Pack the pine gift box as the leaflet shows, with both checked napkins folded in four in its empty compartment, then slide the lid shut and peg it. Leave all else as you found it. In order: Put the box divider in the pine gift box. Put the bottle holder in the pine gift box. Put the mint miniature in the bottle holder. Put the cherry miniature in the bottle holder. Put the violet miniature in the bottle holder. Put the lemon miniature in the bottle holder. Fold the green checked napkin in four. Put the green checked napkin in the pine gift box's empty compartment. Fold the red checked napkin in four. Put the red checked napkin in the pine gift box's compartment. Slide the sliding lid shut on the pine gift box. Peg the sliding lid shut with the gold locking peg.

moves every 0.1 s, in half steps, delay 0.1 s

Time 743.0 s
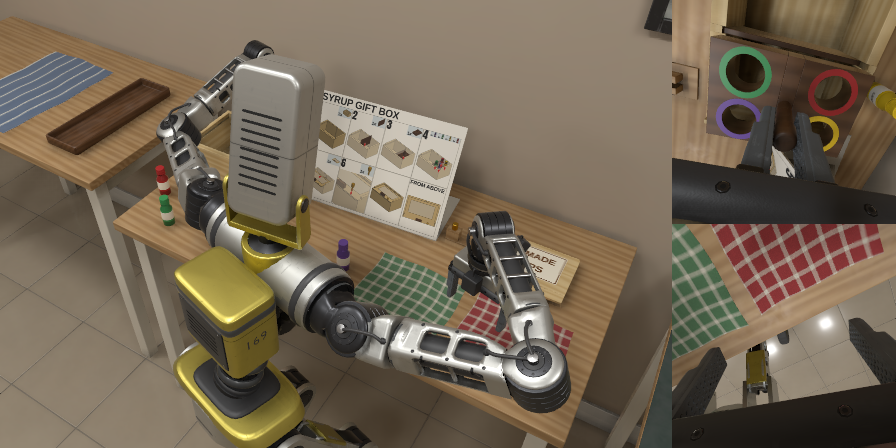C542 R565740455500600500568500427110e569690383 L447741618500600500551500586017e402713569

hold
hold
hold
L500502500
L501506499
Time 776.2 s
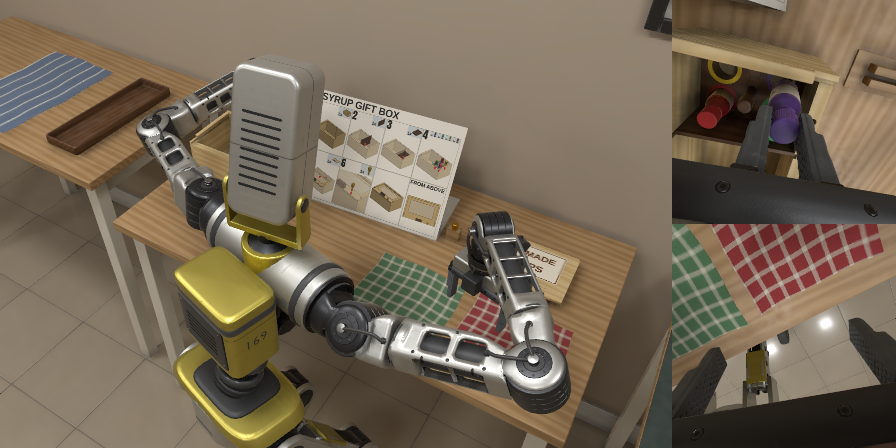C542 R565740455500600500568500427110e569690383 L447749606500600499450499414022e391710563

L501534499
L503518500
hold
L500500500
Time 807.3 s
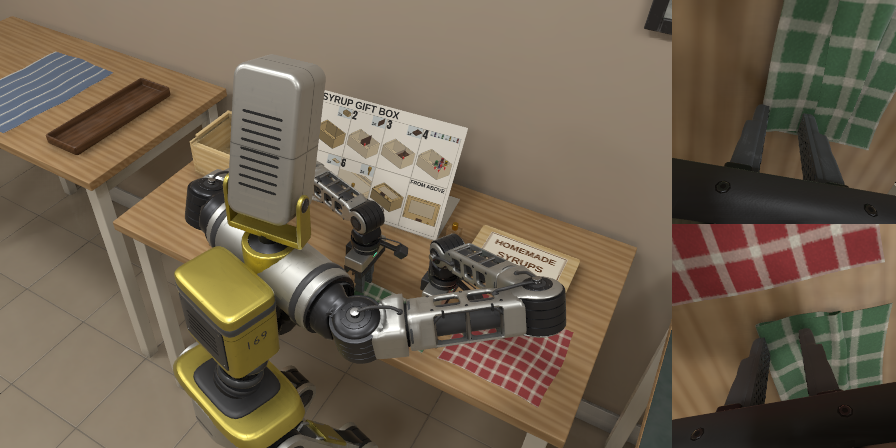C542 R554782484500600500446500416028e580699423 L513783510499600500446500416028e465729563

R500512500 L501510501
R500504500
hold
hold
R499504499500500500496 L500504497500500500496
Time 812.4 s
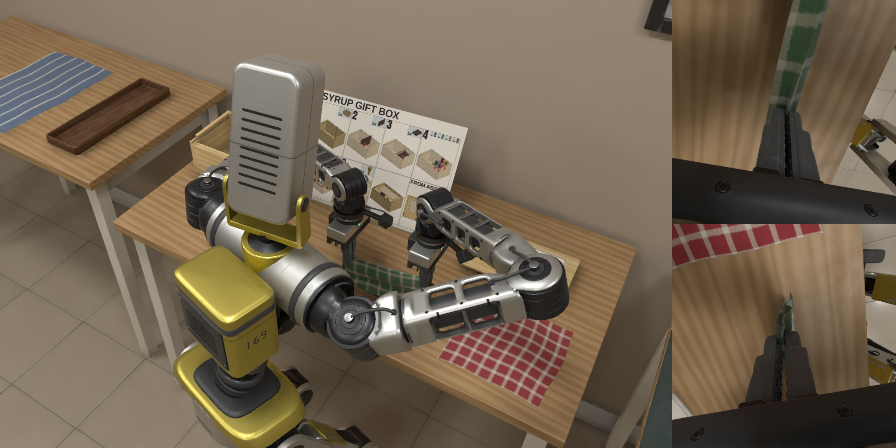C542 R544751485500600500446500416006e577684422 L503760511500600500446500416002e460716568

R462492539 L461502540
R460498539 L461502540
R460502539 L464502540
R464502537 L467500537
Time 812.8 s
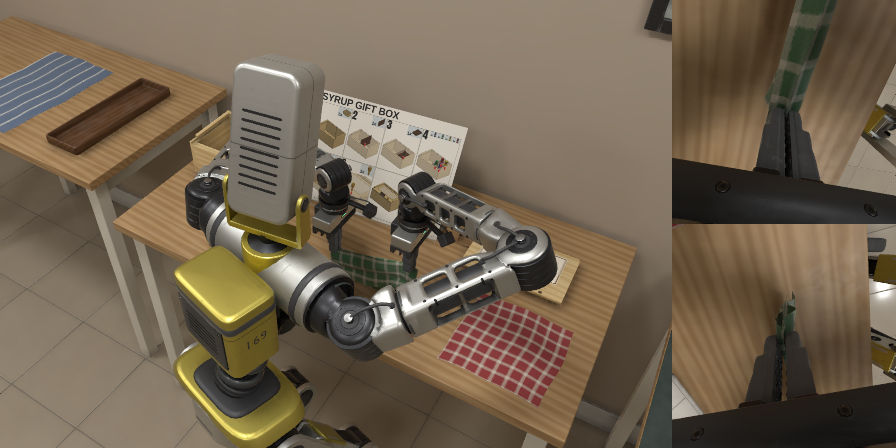C542 R535749493500600500446500416006e574680434 L495760520501600500446500416002e446716572

R467500535 L467498535
R470500532 L468500530
R472500529 L471500528
R478500526e482492531 L477500525
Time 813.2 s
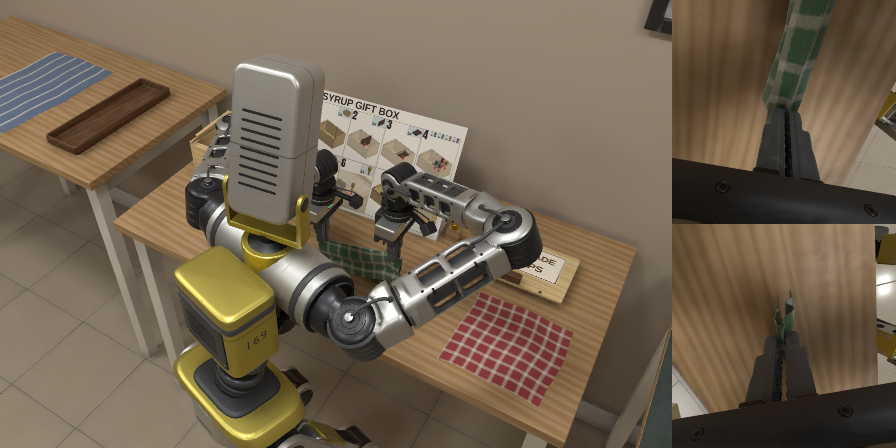C542 R528749501500600500446500416006e570679444 L487760527500600500446500416002e433716574

R483500519 L483500519
R488500514 L488500514
R493500510 L491500508
R496500504 L496500504
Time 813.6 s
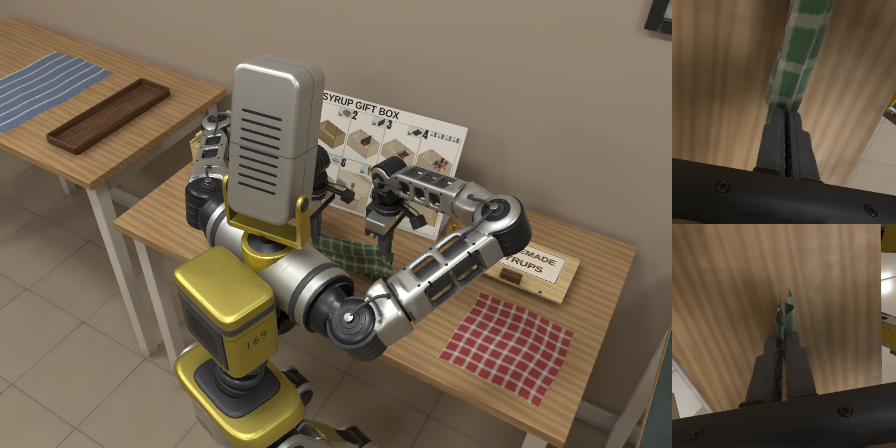C542 R524749506500600500446500416006e567678450 L483760531500600500446500416002e426715574

hold
hold
hold
hold
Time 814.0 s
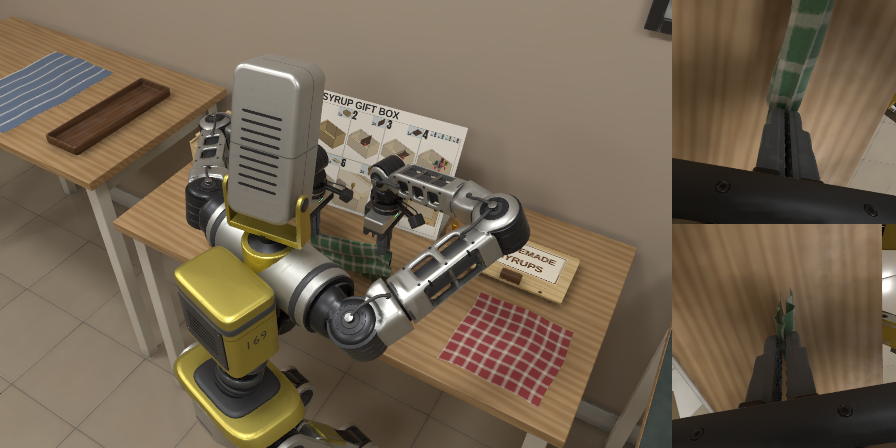C542 R523749506500600500446500416006e567678451 L483760532500600500446500416002e425715574

hold
R504510504 L504510504
R507522507 L507520507
R510526513 L510524513
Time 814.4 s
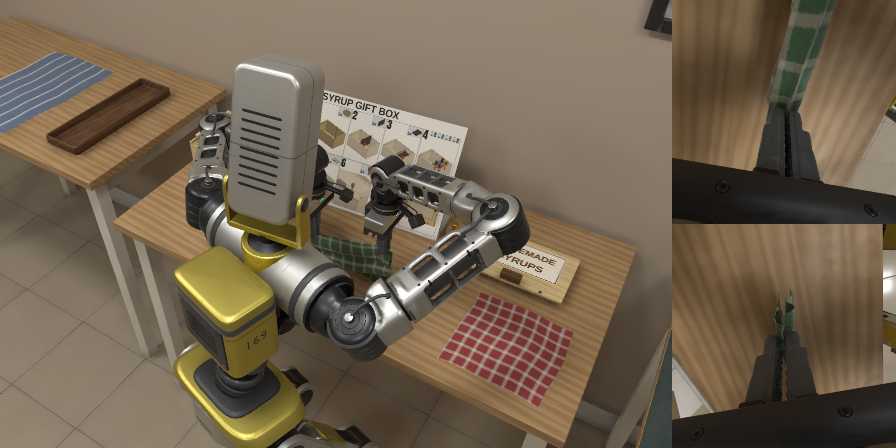C542 R523750506500600500446500416006e567679451 L483761532500600500446500416002e425716574

R511522517 L510522516
R509522519 L508516517
R509526519 L509512519
R510530516 L510510516
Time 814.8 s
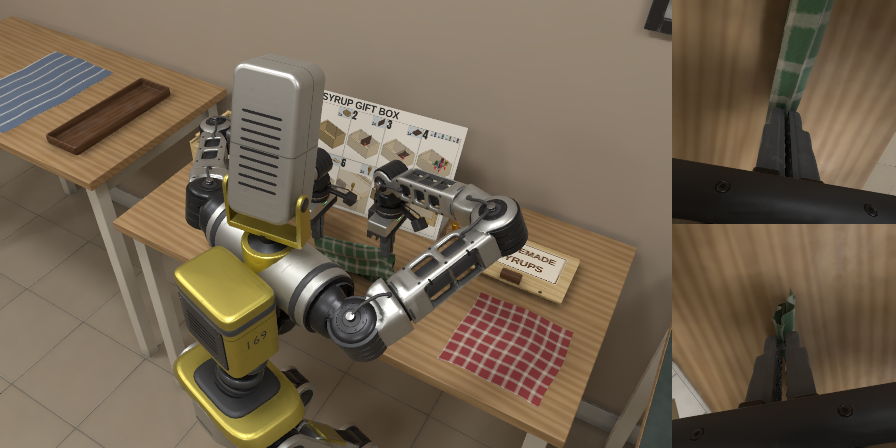C542 R525755510500600500446500416006e567682453 L485765535500600500446500416002e424718574

R508532511 L508508511
R504532507 L507506507
R503534506 L507508507
R508534511 L510516513
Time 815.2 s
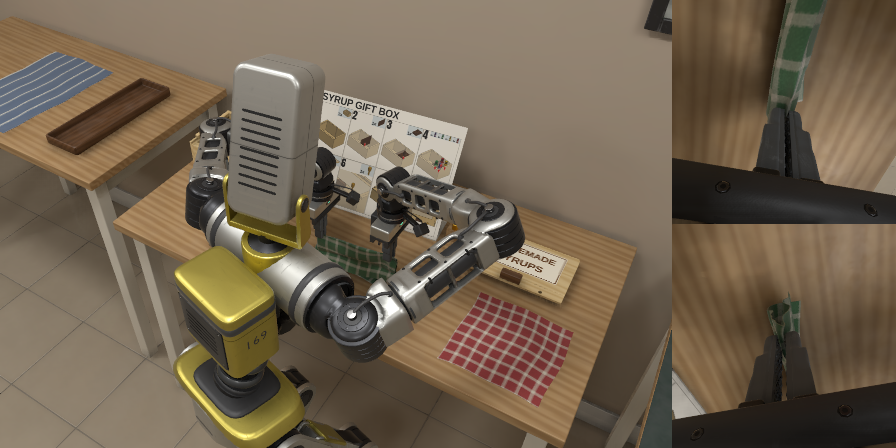C542 R527762512500600500446500416006e567686456 L487767538500600500446500416002e424718573

R512532519 L512524519
R514532523 L514528523
R515532522 L514528523
R515534522 L515526522
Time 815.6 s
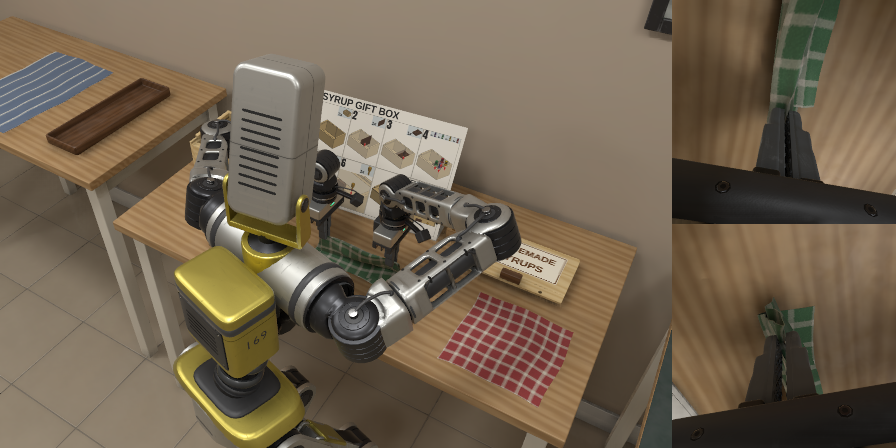C542 R529769516500600500446500416006e567691459 L489772542500600500446500416002e424720573

R514534523 L514526523e503502500
R515532524 L514528523
R515532524 L514526523
R515528522 L512524521
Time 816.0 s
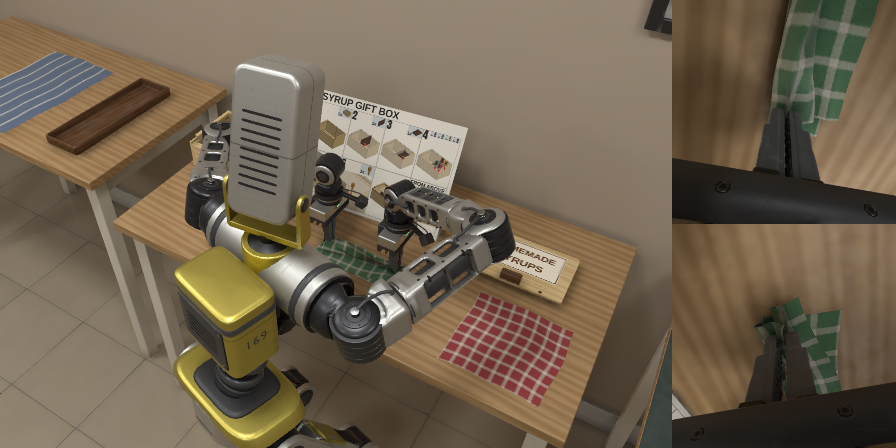C542 R533776521500600500446500416006e566696462 L492778547500600500446500416002e425721573

R514524520 L512520521
R511518517 L511514514
R508512511 L507510510
R504506504 L503506506
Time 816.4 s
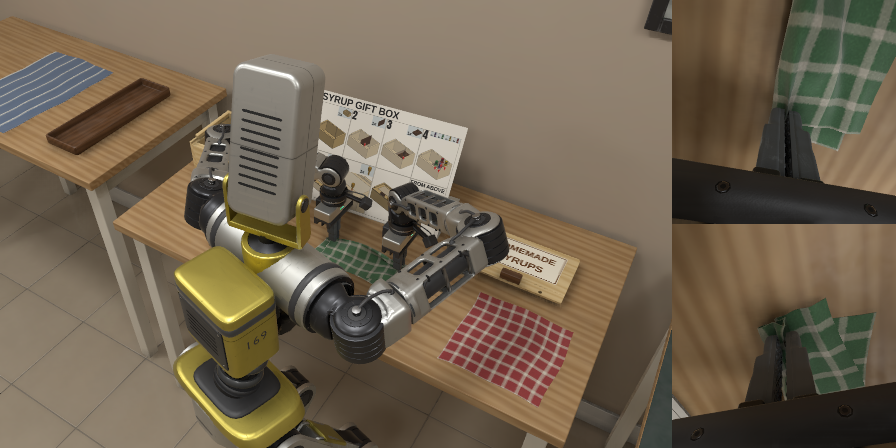C542 R535782525500600500446500416006e564700465 L495782551500600500446500416002e426723573

R501502501
hold
hold
R500508500 L500508500
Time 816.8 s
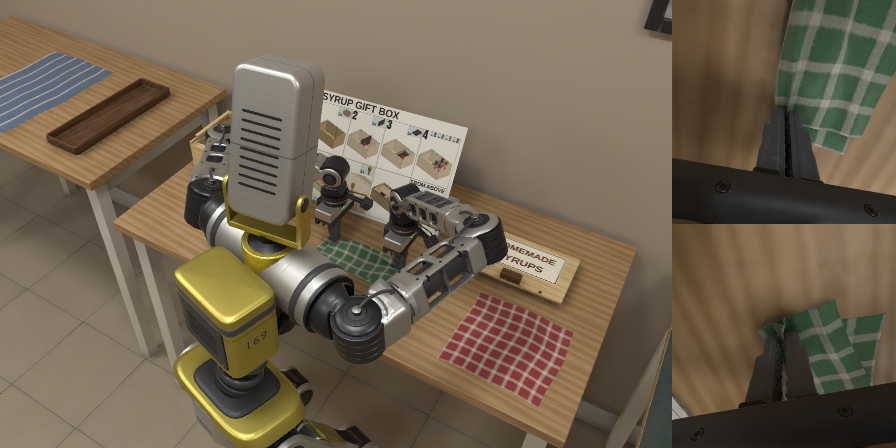C542 R536782526500600500446500416006e564701465 L495783552500600500446500416002e426723573

R499514499e497500503 L500514500
R499512499
L500504500
hold
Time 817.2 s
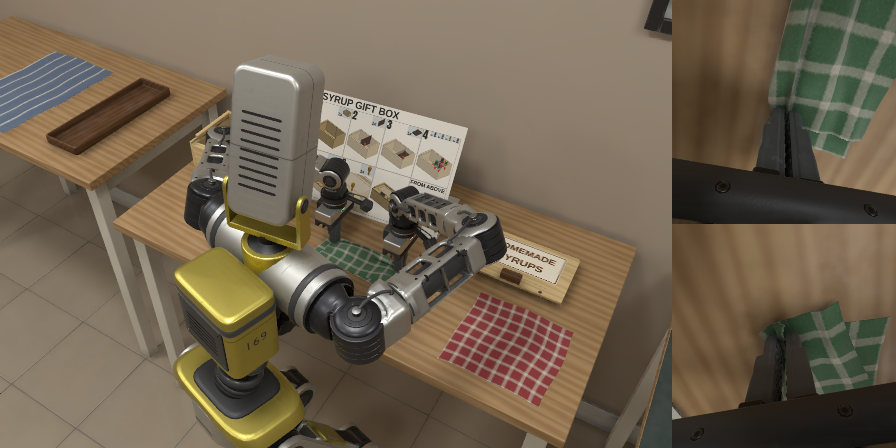C542 R536784526500600500446500416006e564701466 L495784552500600500446500416002e426724573

hold
R503502503500500500506 L500504503500500500506
R504502504500500500508 L503504506500500500512
R506502506 L505504509
R504502507500500500508 L505504509500500500519
R504502507 L504504507
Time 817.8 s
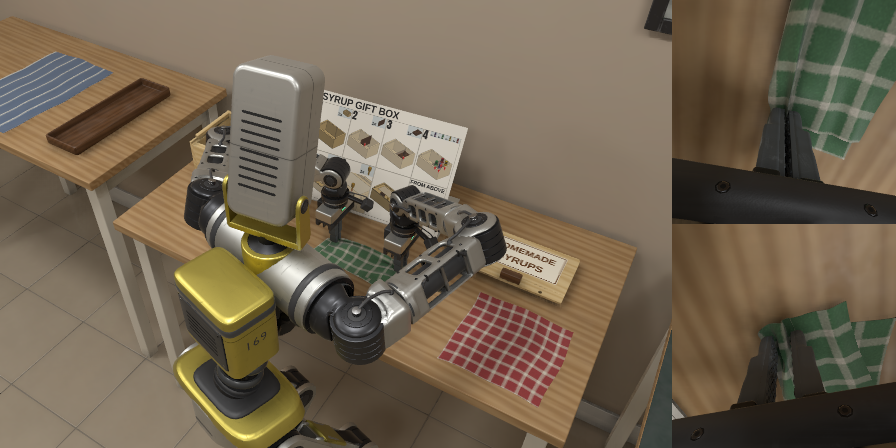C542 R537784527500600501446501416014e564701466 L496784553500600500446500416002e427724573

R504502507500500500507 L503504506500500500515
R506502506 L503504506
R506502506500500500507 L506504506500500500507
R504502507 L507504507
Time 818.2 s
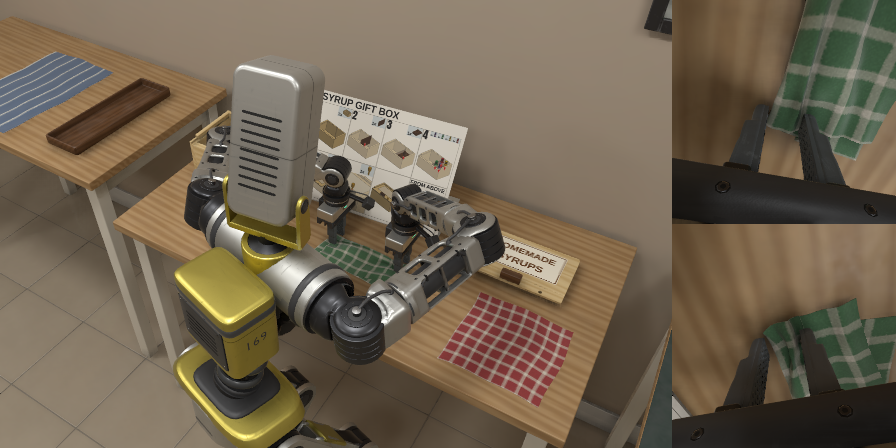C542 R537784528500600500446500416029e563702466 L497784554500600500446500416029e427724573

R504502507 L506502506
L503502506
hold
hold
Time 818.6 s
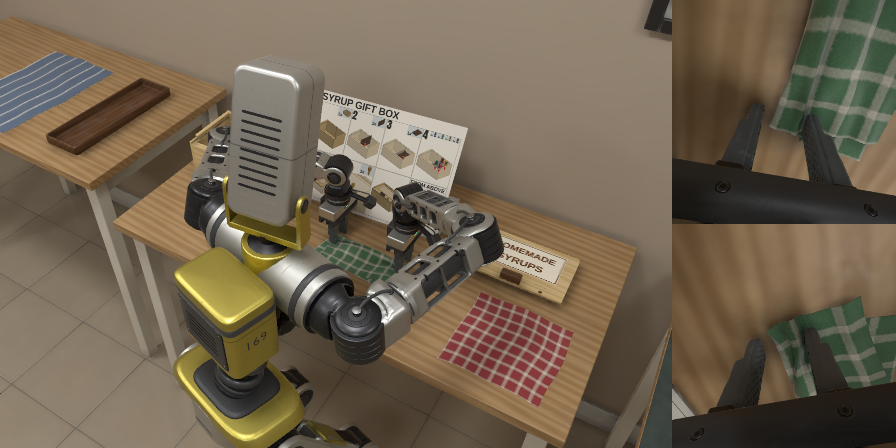C542 R538784529500600500446500416037e563702467 L498784555500600500446500416036e428724573

L501502501500500500500
hold
R500496500500500500503 L500498500
R499468499 L499468499
R497436494500500500493 L494436494500500500497
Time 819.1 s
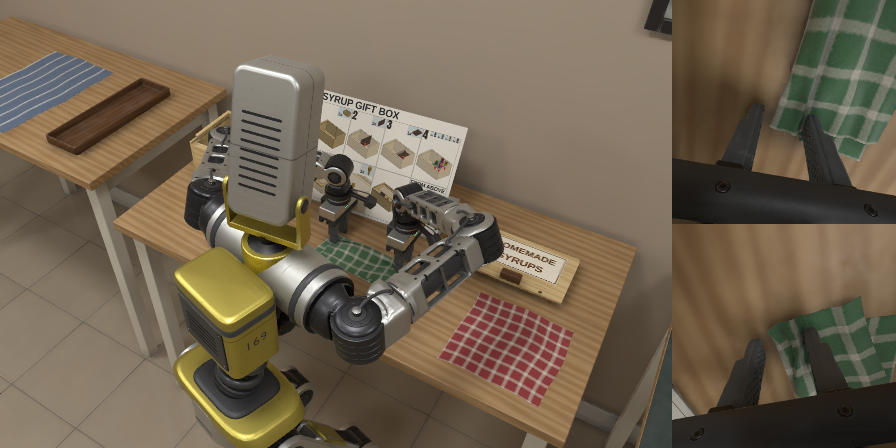C542 R538784529500600500446500416040e563702467 L498784555500600500446500416036e428724573

R491424481 L486426480
R481432468500500500492 L481434468e493468504
R475446463 L477446461
R473460460500500500492 L473458460500500500497
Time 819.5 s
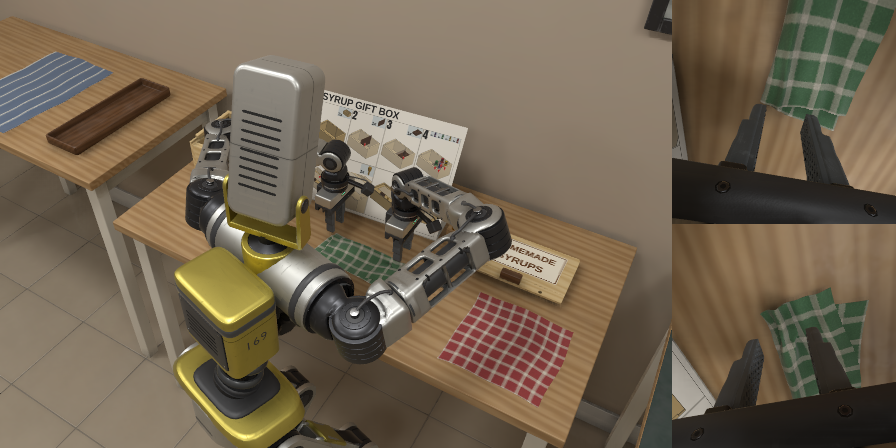C542 R536770525500600500446501416038e565693462 L495770551500600500446500416033e427718574

R475470463 L474470461500500500507
R479478467 L478478468
R488488481 L489490483
L497498494
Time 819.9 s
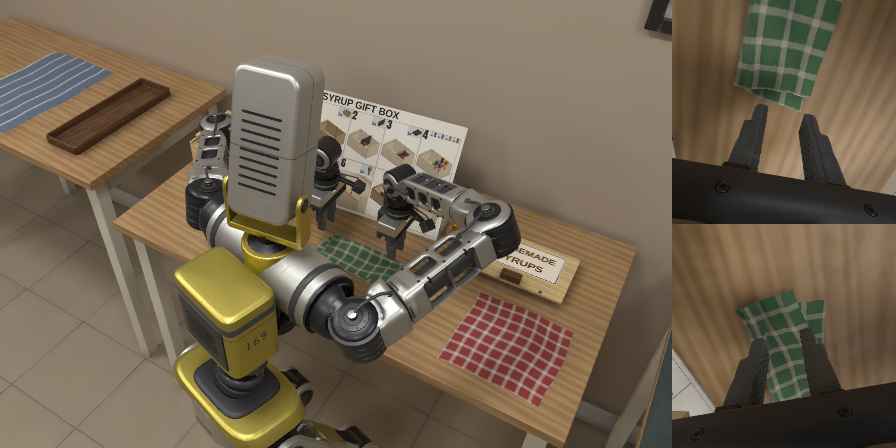C542 R531762517501600501446501416030e566688457 L490763543500600500446501416030e425716574

hold
L500500500
hold
hold
R496524493500504500503 L494524503500504500503
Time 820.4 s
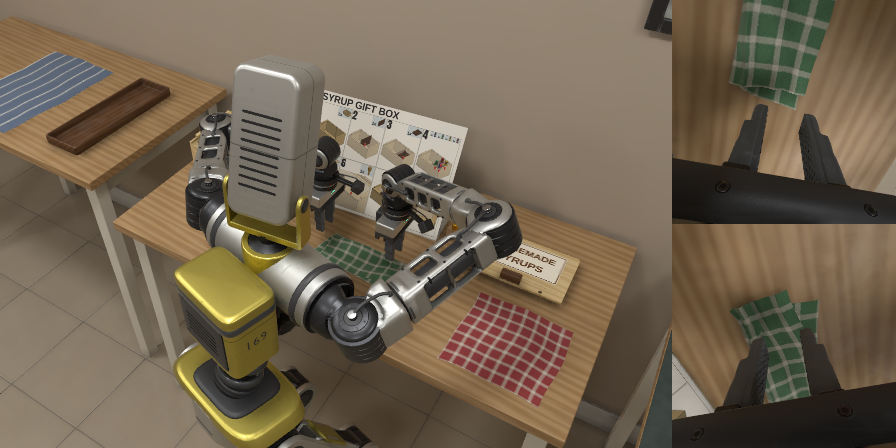C542 R530762517500600500446501416030e566687457 L489762542500600500446500416030e425715574

R490550487500506500496 L490548504500506500500
R488560484499508501500 L487560507500508500495
R489558483500508500500e500518508 L486560508500508500493
R489558483500508500500 L487558507500506500500
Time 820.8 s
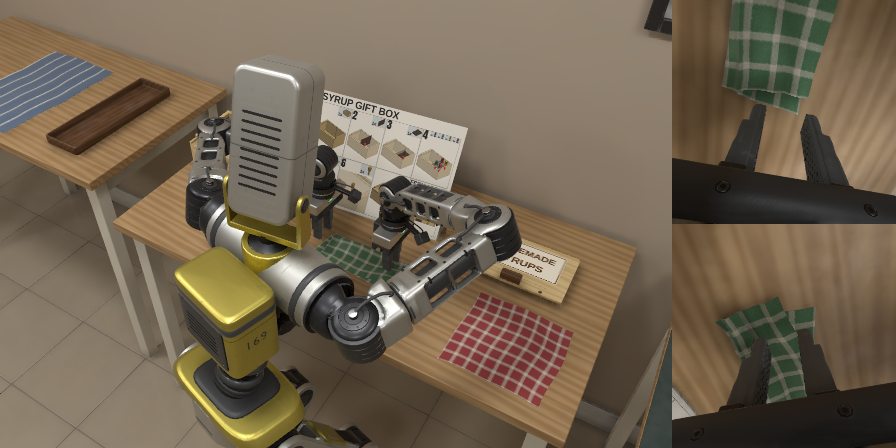C542 R529770514500600500443500418026e567691458 L487771543500600500443500418029e422719573

R490554484500506500500 L489554505500506500500
R495540491500504500500 L491540503
R497524497500502500503 L496524501
R499518499 L499518501
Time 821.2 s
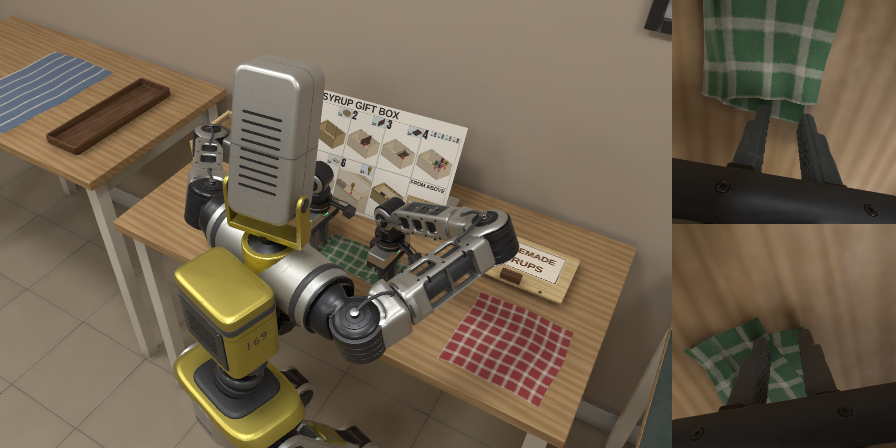C542 R527782511500600500439500421026e567695460 L485782544500600500439500421026e419723572

R500516500500500500495 L500518500
R499510501 L500510500
hold
R500504500 L500506500
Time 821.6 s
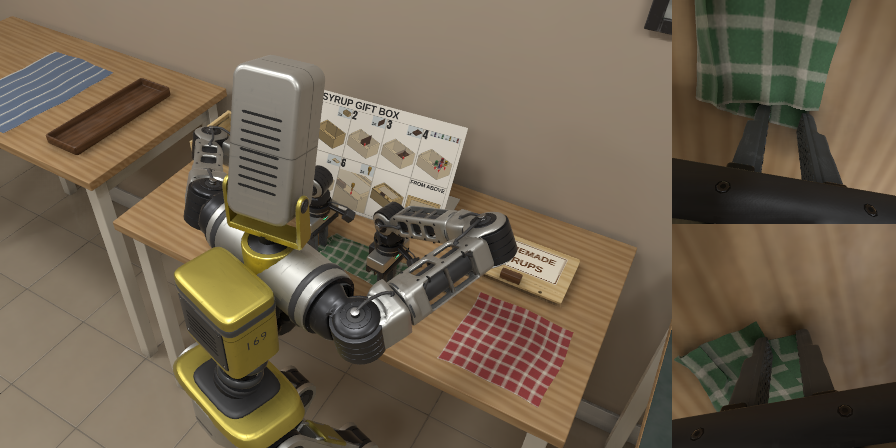C542 R526784511500600500439500421023e567697461 L485784544500600500439500421026e419724572

hold
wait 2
R501504501500500500495 L501506501500500500495
R503504503500500500490 L503506503500500500490
R504504502 L504506504
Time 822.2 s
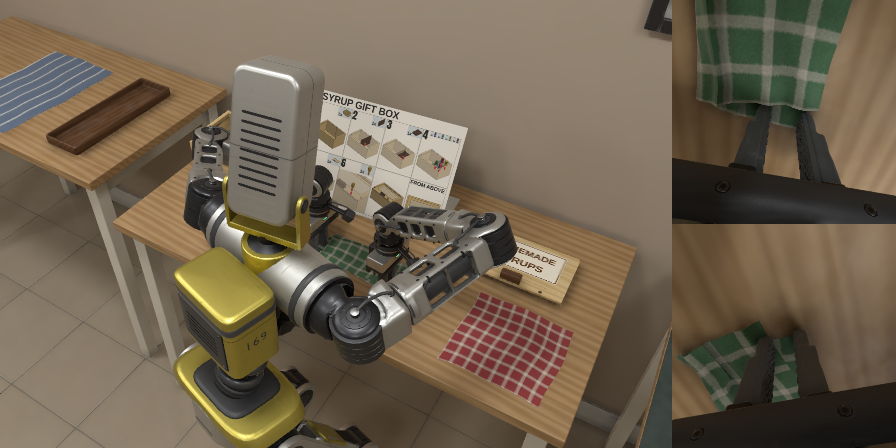C542 R527784512501600501439501421014e567697461 L485784545500600500439500421016e419724572

R504504502499500501497 L504504504500500500497
R504504504 L504504504
R504504504500500500497 L504504504500500500496
L504504504
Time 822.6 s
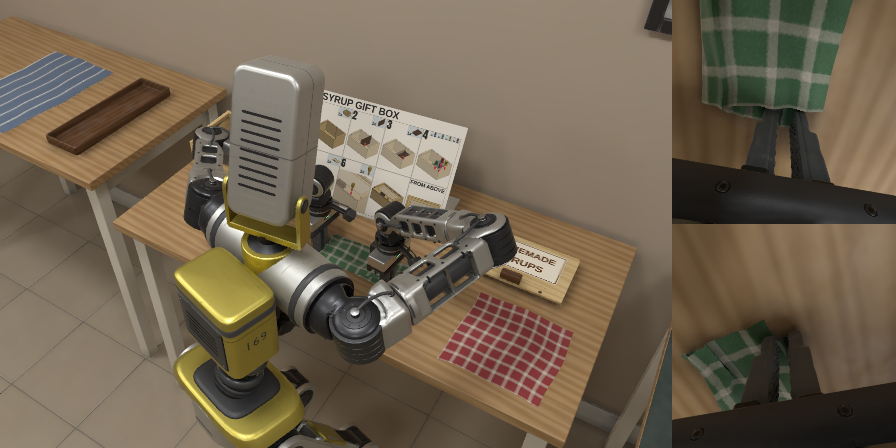C542 R527784512500600501439501421005e567697461 L486784545500600500439500421008e419724572

R504504502500500500497 L504504504500500500497
R506504503 L504504504
R506504503 L503504506
hold
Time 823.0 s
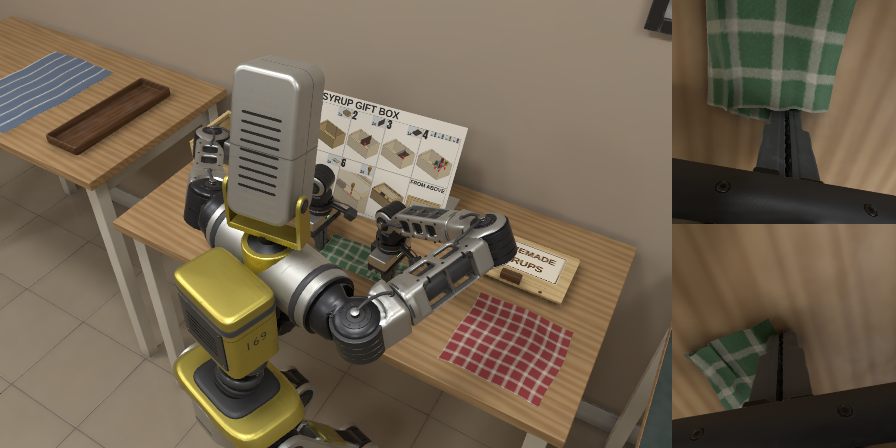C542 R528784513500600501439501421002e567697461 L486784546500600500439500421002e419724572

R503504503 L503504503
hold
hold
hold
R501480501 L501480501
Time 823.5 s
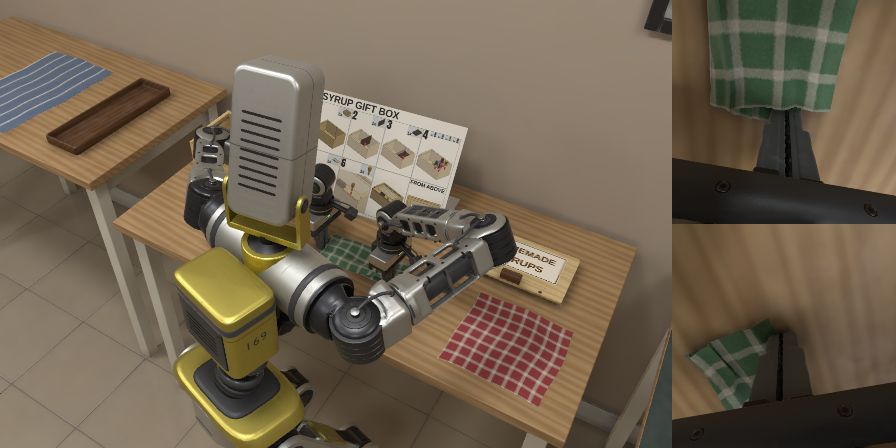C542 R528784513500600501439501421002e567698461 L487784546500600500439500421002e419724572

R501458501 L501456501
R504446504 L501444504
R507444507 L504444507e501472504
R510446513 L511448514
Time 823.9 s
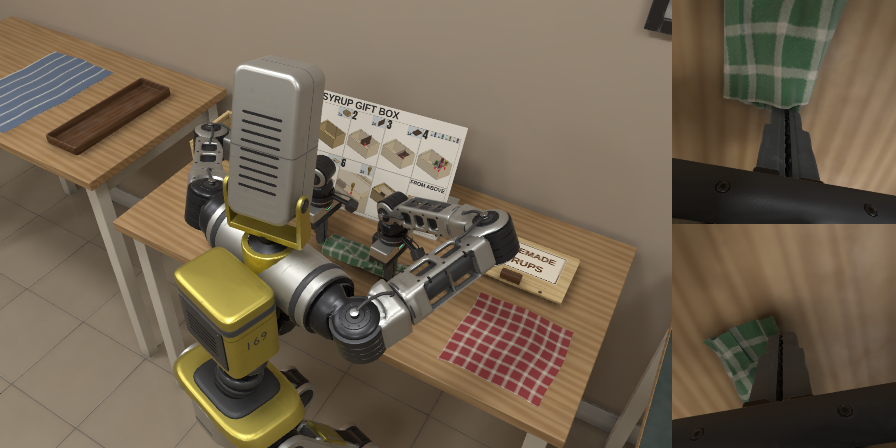C542 R528777514500600501439501421002e567694459 L487777547500600500439500421002e419721573

R511454514 L512454519
R507472510 L508474511
R504490504 L503490503
hold
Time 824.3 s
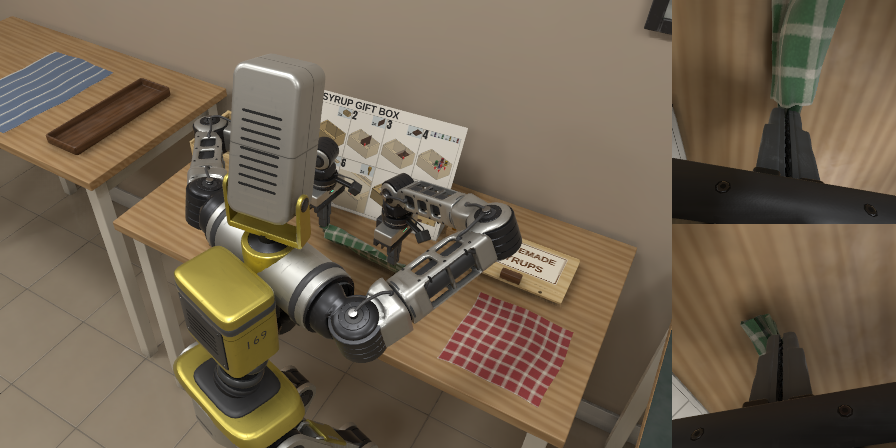C542 R530767516500600501439500421002e567689458 L489768550500600500439500421002e421717573

hold
hold
hold
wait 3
R497474497 L499472499
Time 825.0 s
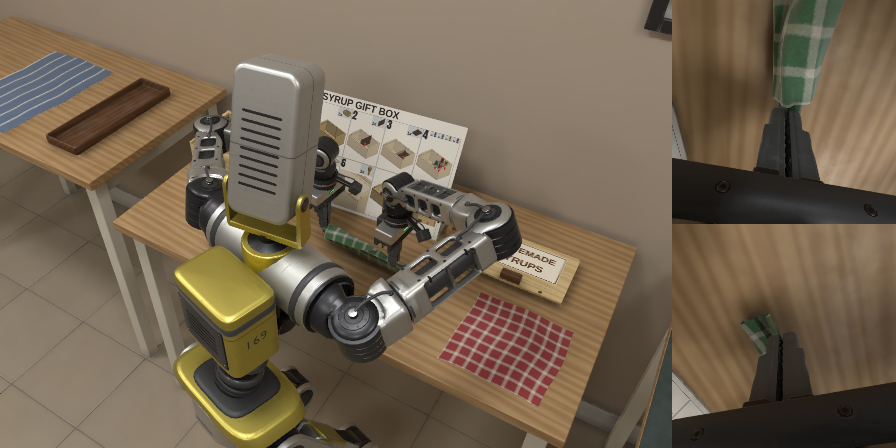C542 R531767516500600501439501421002e567689458 L489767549500600500439500421002e421717573

R494450494 L497444497
R492438491 L493434493
R492440489 L492438491
R492440489e493464484 L490440490
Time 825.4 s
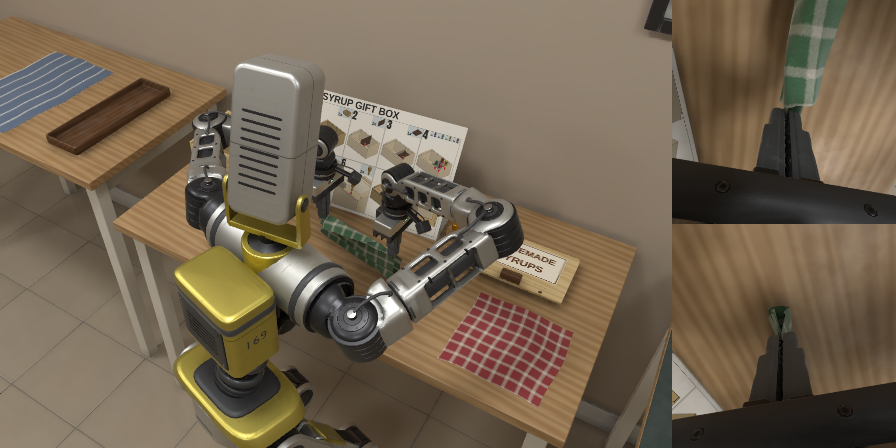C542 R529759515500600501439501421002e567685456 L488758549500600500439500421002e421713574

R493440490 L492440489
R492440489 L490440487
R490438487 L492440486e506468500
R489438486 L490442484e501456499
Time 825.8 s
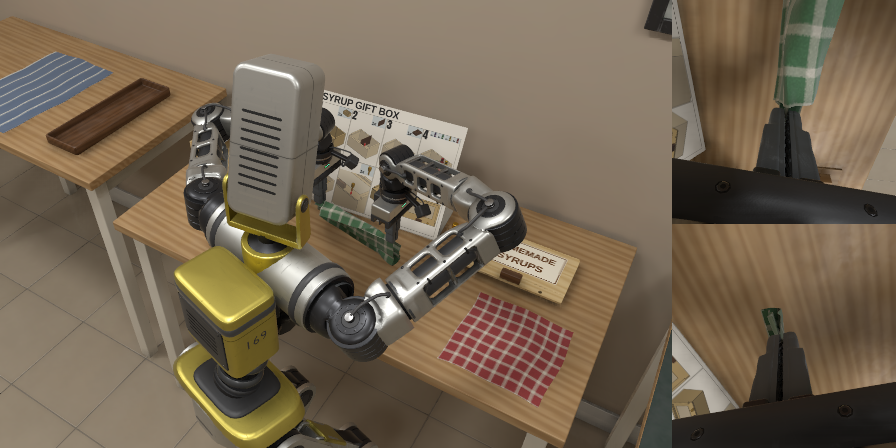C542 R528745513500600501439501421002e565678452 L486744546500600500439500421002e422708574

R490438484 L488444484
R489444483 L488448484e497460494
R486452486 L489454486e494458494
R492472491 L493472490
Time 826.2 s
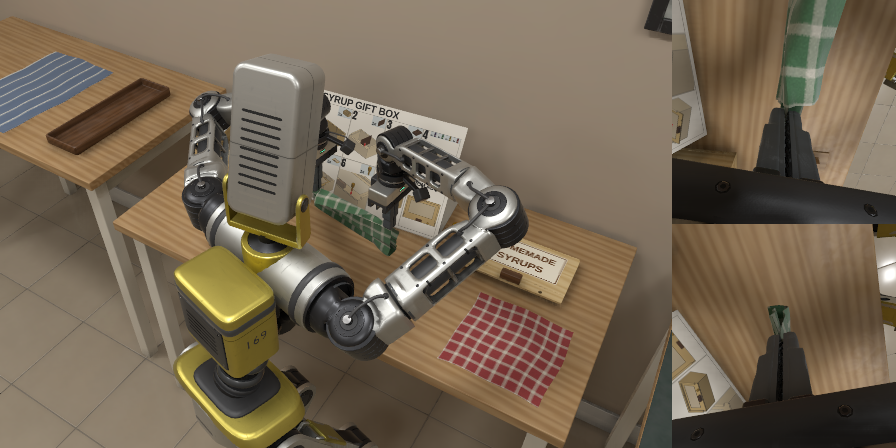C542 R525732509500600501439501421002e564672448 L484732543500600500439500421002e422700573

R497490497
R500502500
hold
hold
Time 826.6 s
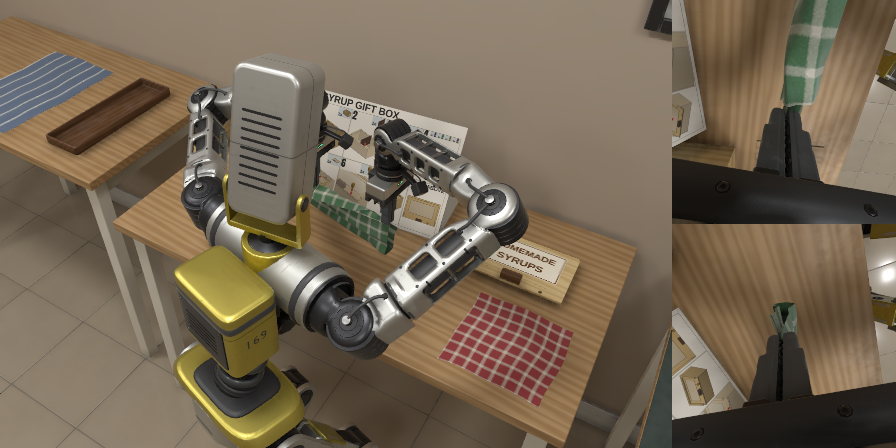C542 R524728508500600501439501421002e563670447 L483729541500600500439500421002e422696573

hold
hold
hold
hold
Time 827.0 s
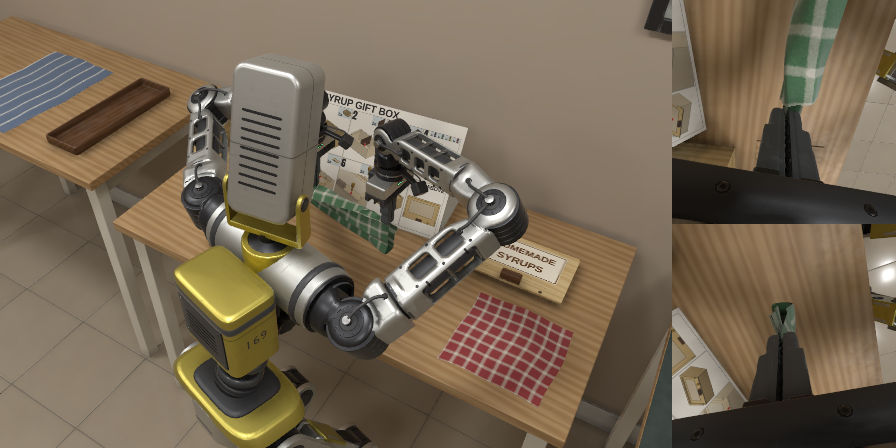C542 R524728508500600501439501421002e563670447 L483729541500600500439500421002e422696573

hold
hold
hold
hold
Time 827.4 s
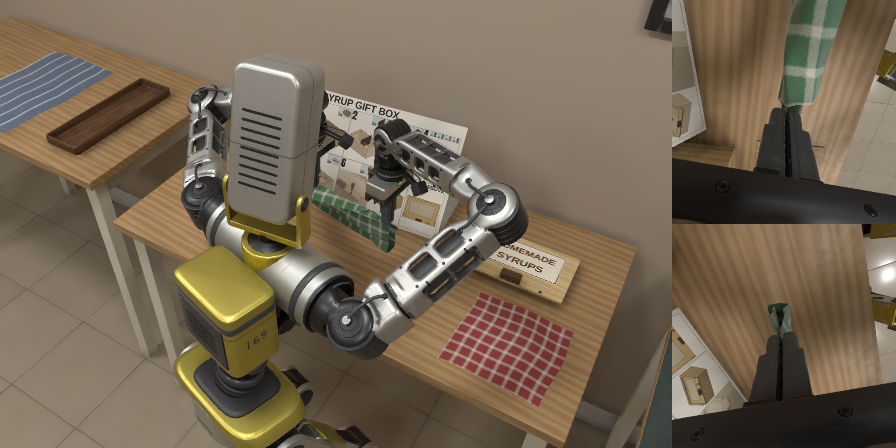C542 R524728508500600501439501421002e563670448 L483729541500600500439500421002e422696573

hold
hold
hold
hold
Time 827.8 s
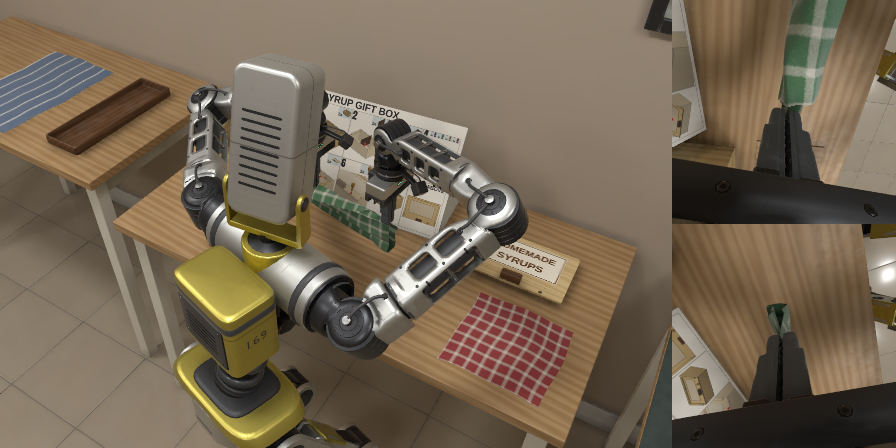C542 R524728508500600501439501421002e563670448 L483729541500600500439500421002e422696573

hold
hold
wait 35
R518534524 L518530524
R536568546 L536562549
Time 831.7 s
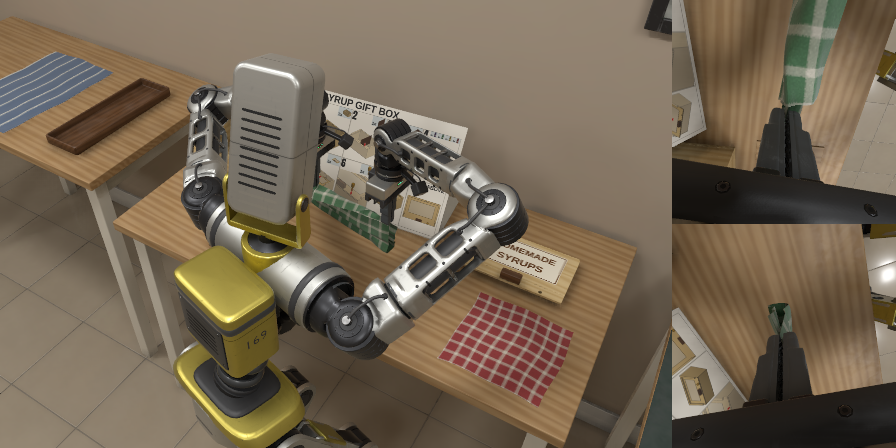C542 R524728508500600501439501421002e563670448 L483729541500600500439500421002e422696573

R543588556 L544582560
R537590553 L541588555
R534586547e499546537 L537586547e510530502
R533582543 L532582542
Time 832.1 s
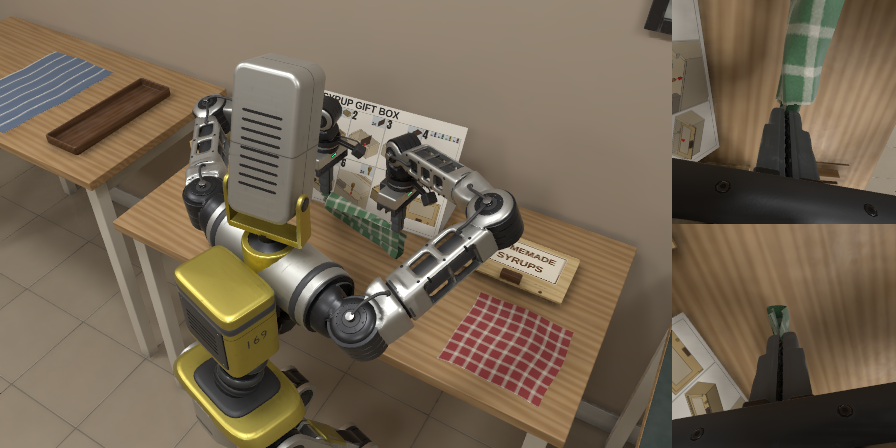C542 R532745519500600500439500421002e565680455 L491745553500600500439499421002e424704574

R525572529 L521572527
R512562513 L510564510
R497550497 L499552496
R486544486 L490544484
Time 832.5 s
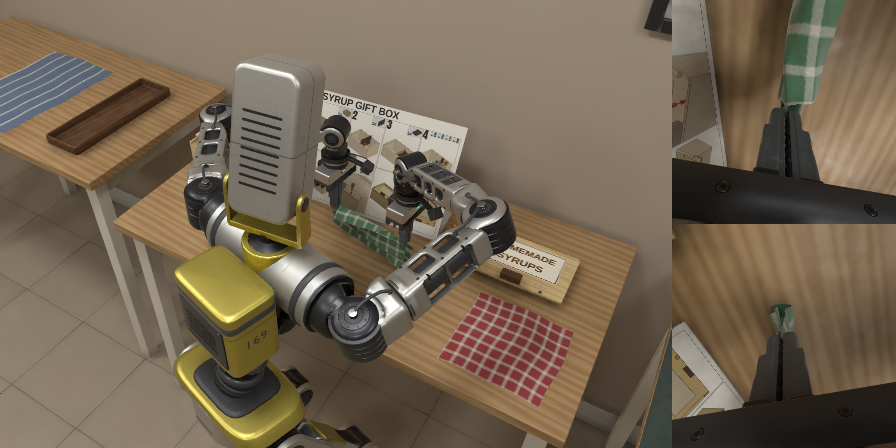C542 R537761525500600500439500421002e565689461 L496761559500600500439500421002e426710574

R481538477 L484538477
R481536471 L478536471
R478536468 L475536468
R477534467 L477536470
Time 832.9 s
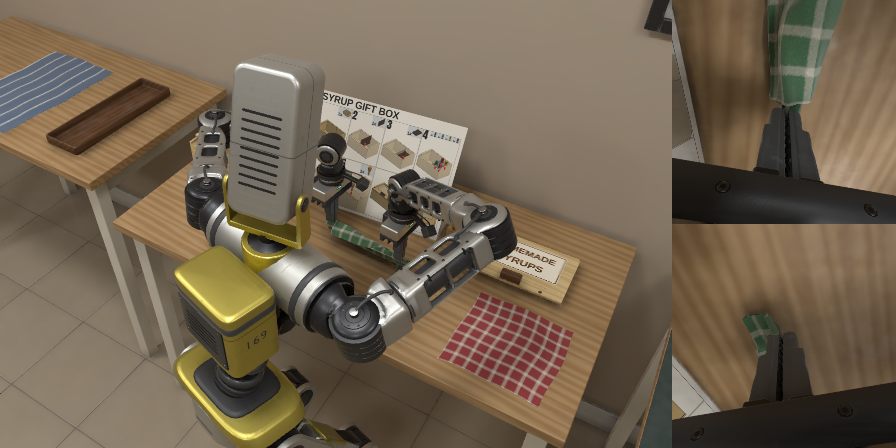C542 R534770521500600501439501421002e566692460 L492770554500600500439500421002e423714574

R478530468 L475534471
R478528471e500502500 L477530470
R479524476 L481526474
R483520480 L485524478
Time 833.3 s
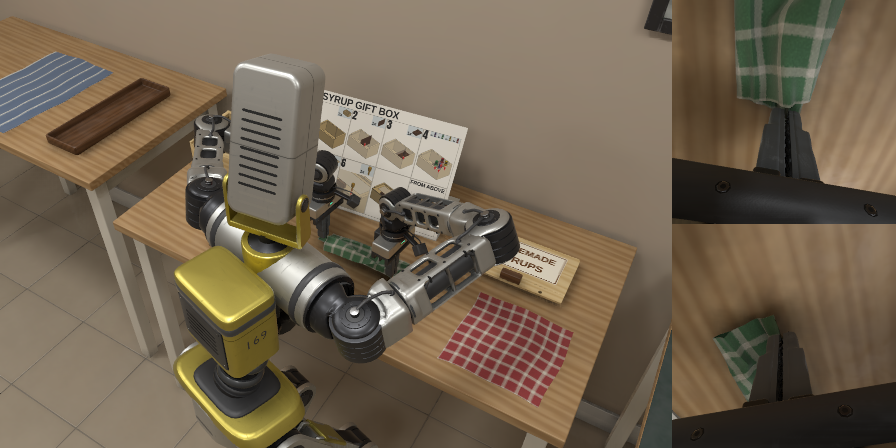C542 R529777514500600501439501421002e567694460 L487777547500600500439500421002e420717573

R490520487 L489522486e497502500
R496520493 L493520493
R497512497
hold
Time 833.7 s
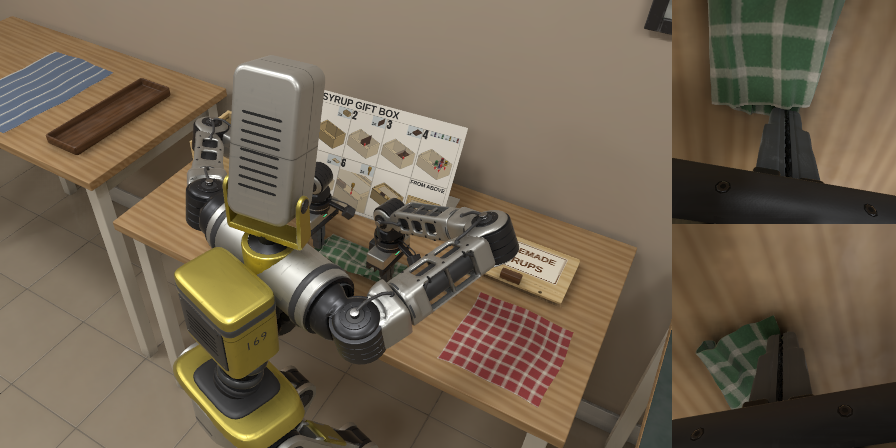C542 R526782511500600501439501421002e567696460 L485782544500600500439500421002e419718573

L500500500
hold
R500500500500500500514 L500500500500500500507
R500500500500500500507
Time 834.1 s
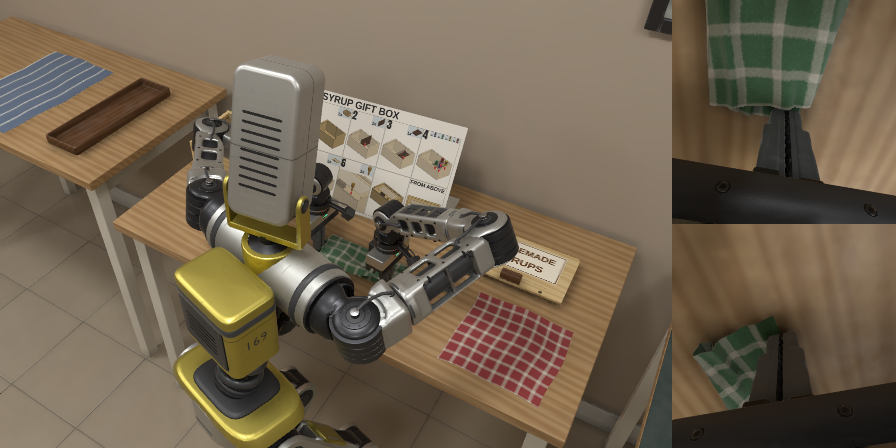C542 R526782511500600501439501421002e567696460 L485782544500600500439500421006e419718573

hold
hold
R500500500500500500509 L500500500500500500509
hold
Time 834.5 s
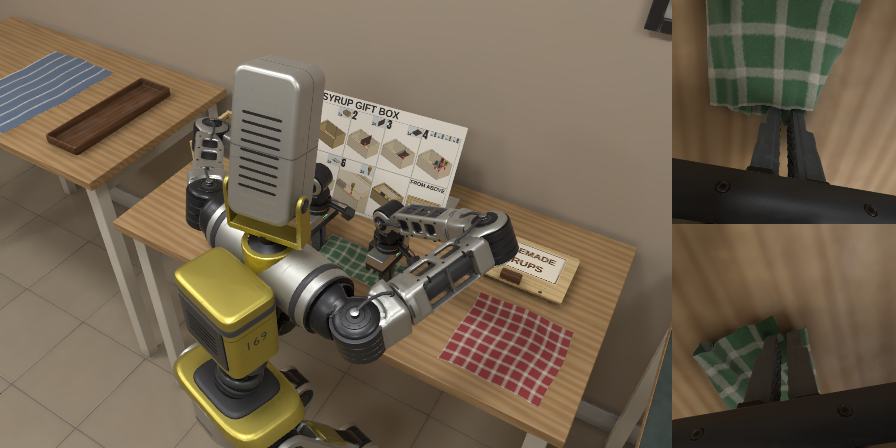C542 R526782511500600501439501421008e567696460 L485782544500600500439500421017e419718573

hold
hold
R500500500500500500508 L500500500500500500508
hold
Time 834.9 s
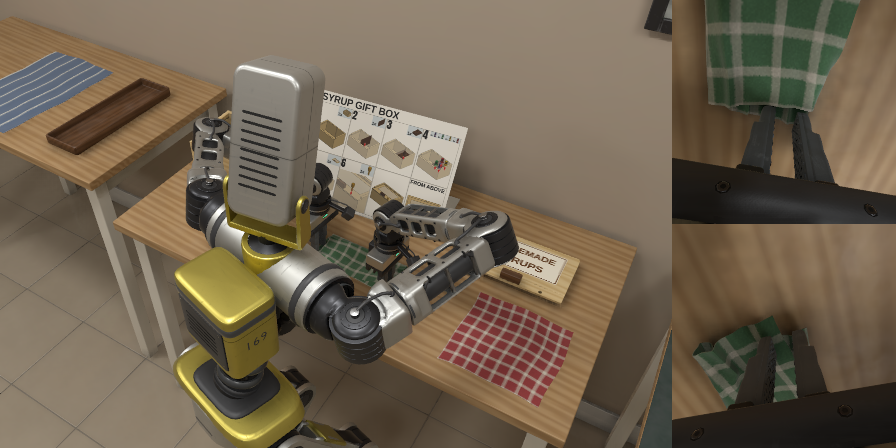C542 R526782511500600501439501421025e567696460 L485782544500600500439500421025e419718573

hold
hold
R500466503 L500468500
R500432503500500500504 L500436500500500500503
R501426501 L500428500
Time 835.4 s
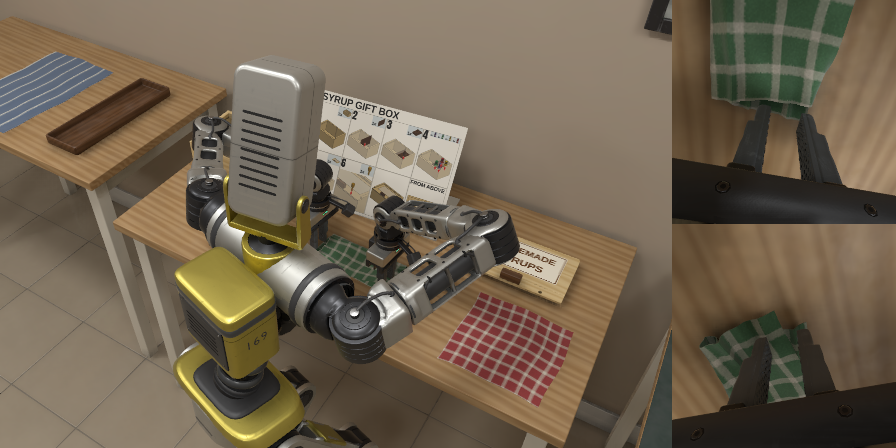C542 R526777512500600501439501421029e567695460 L485778544500600500439500421028e419717573

R503438500 L500438500
R503446500e497468489 L501448501
R500456497 L501458501
R499476499 L500476500
